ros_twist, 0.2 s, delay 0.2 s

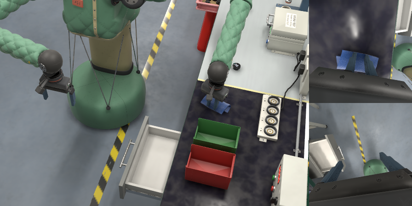R 810 156 929, 0 0 -100, 0 -100 0, 110. L 525 750 774, 0 0 -100, -37 -93 0, 24. Camera 1787 811 2172, -64 -17 -75, -27 96 1

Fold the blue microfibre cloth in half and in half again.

right_twist: {linear: {x: 0.000, y: 0.000, z: 0.000}, angular: {x: 0.00, y: 0.00, z: 0.00}}
right_gripper: {position: 0.110}
left_twist: {linear: {x: 0.000, y: 0.003, z: -0.013}, angular: {x: 0.00, y: 0.00, z: 0.00}}
left_gripper: {position: 0.024}
